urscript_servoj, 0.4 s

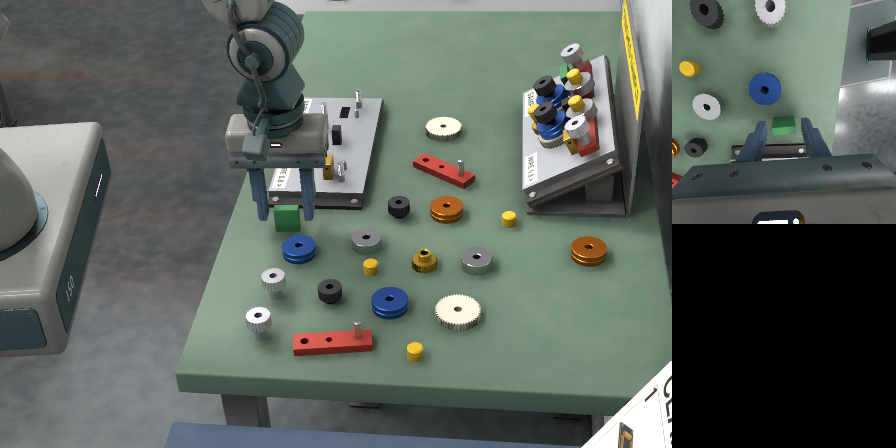R joints -31 27 -23 134 28 23 80, 408 66 32, 0 1 -100, -99 11 0, 44. Torso joints 573. Base. Camera 502 -984 790, -3 80 -60, 100 -2 -7
servoj([-0.5384, 0.4738, -0.4021, 2.3449, 0.4942, 0.3967, 1.3942])
rq_move(152)
set_torso([0.573])
set_base([0.000, 0.000, 0.0000])

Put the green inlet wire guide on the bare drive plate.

servoj([-0.5209, 0.4871, -0.3832, 2.3463, 0.5105, 0.3788, 1.3776])
rq_move(206)
set_base([0.000, 0.000, 0.0003])
